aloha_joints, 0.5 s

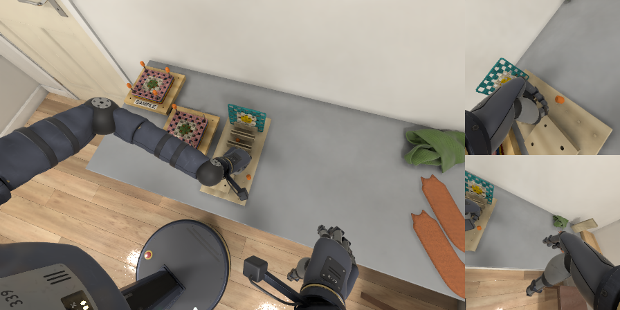R joints 53 74 -51 139 53 -81 61, 432 -264 307, 0 0 -100, 100 0 0, 96, tips 15 -12 123, 21 106 124, 4 106 125, -13 107 122, -28 104 102. L joints 59 19 -94 92 21 -72 87, 530 10 67, 0 0 -100, -100 1 0, 0, tips 16 -41 122, 18 -52 123, 7 -44 71, -9 -40 63, -21 -39 57. Torso joints 788. Base. Camera 368 -139 794, 23 27 -93, 67 -74 -5
[1.022, 0.335, -1.647, 1.598, 0.366, -1.250, 1.520, 0.00, 0.016, -0.041, 0.122, 0.018, -0.052, 0.123, 0.007, -0.044, 0.071, -0.009, -0.040, 0.063, -0.021, -0.039, 0.057, 0.917, 1.287, -0.883, 2.425, 0.934, -1.416, 1.069, 1.00, 0.015, -0.012, 0.123, 0.021, 0.106, 0.124, 0.004, 0.106, 0.125, -0.013, 0.107, 0.122, -0.028, 0.104, 0.102, 0.788, 0.000, 0.000, 0.000]

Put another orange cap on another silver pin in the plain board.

[1.141, 0.599, -1.579, 1.812, 0.497, -1.270, 1.432, 0.01, 0.015, -0.039, 0.124, 0.016, -0.054, 0.126, 0.006, -0.044, 0.074, -0.010, -0.040, 0.066, -0.021, -0.039, 0.059, 0.915, 1.288, -0.884, 2.425, 0.932, -1.414, 1.069, 1.00, 0.015, -0.012, 0.123, 0.021, 0.106, 0.124, 0.004, 0.106, 0.125, -0.013, 0.107, 0.122, -0.028, 0.104, 0.102, 0.789, 0.000, 0.000, 0.000]
